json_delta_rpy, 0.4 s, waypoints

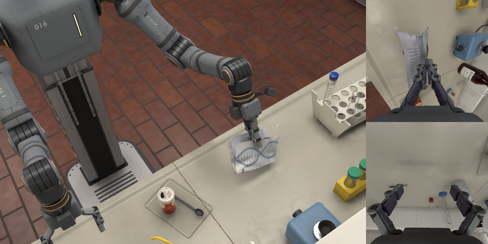R 643 -217 1066, 27 -1 -96, 0 100 -1, 106. L 629 341 1018, 47 -3 -88, 88 -2 47, 2. Camera 1173 -160 2029, -56 28 -78, 53 84 -8

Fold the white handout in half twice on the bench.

{"right": {"position": {"x": -0.5, "y": -0.1, "z": 0.3}}, "left": {"position": {"x": -3.5, "y": -1.3, "z": 15.7}, "rotation": {"roll": -6.7, "pitch": 10.5, "yaw": 23.2}}}
